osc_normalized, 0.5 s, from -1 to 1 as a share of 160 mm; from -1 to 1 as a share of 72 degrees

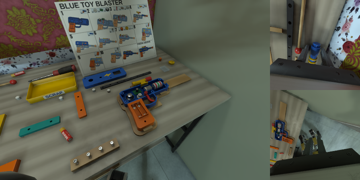R 322 -269 287, 0 0 -100, -26 -97 0, 15. L 280 801 21, 20 17 -97, 74 62 26, 41. Base. Head 12 45. Camera 119 17 325, 69 15 -71, 21 -98 0

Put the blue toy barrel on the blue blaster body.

[0.000, 0.000, 0.000, 0.000, 0.000, 0.000, 0.72, 0.000, 0.000, 0.000, 0.000, 0.000, 0.000, 0.36, 0.000, 0.000, 0.000, 0.000, 0.000]
